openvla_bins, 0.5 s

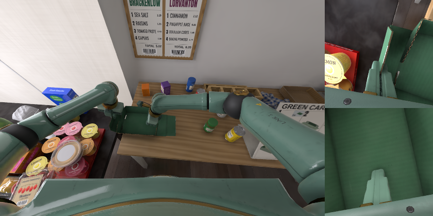R -85 85 645, -37 52 77, 6 -81 58, 0. L -275 48 611, -23 56 80, 97 18 15, 1. Base. Head 0 54. Camera 589, 0 -58 -81

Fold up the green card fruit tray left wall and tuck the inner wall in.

128 128 128 128 128 128 0 128 128 127 129 128 127 56 128 128 128 128 128
